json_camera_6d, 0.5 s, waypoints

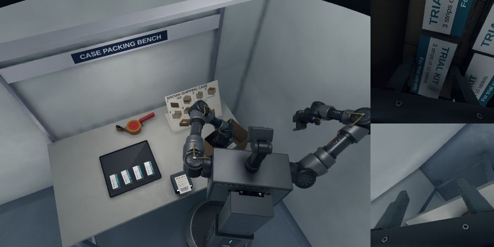R 711 -4 1639, 2 20 98, -10 98 -20, 80. L 217 191 1817, -13 44 89, 65 72 -26, 57. Base. Camera 1649, 2 -55 -83
{"right": {"position": [0.711, -0.004, 1.639], "rotation": [0.995, 0.090, -0.042, -0.097, 0.975, -0.198], "gripper": 0.080}, "left": {"position": [0.217, 0.191, 1.817], "rotation": [0.750, -0.541, 0.381, 0.648, 0.717, -0.257], "gripper": 0.057}, "base": [0.000, 0.000, 0.000]}

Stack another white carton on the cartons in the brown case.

{"right": {"position": [0.711, -0.004, 1.639], "rotation": [0.995, 0.090, -0.042, -0.097, 0.975, -0.198], "gripper": 0.080}, "left": {"position": [0.235, 0.099, 1.648], "rotation": [0.750, -0.541, 0.381, 0.648, 0.717, -0.256], "gripper": 0.057}, "base": [0.000, 0.000, 0.000]}
